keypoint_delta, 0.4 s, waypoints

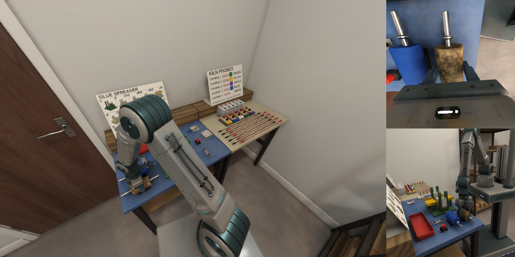R -289 706 327, -1 100 1, 55 1 -83, 59. Base. Camera 1544, 0 66 75, 100 0 0

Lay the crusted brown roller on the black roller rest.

R500500500492500512507500488 B500500500
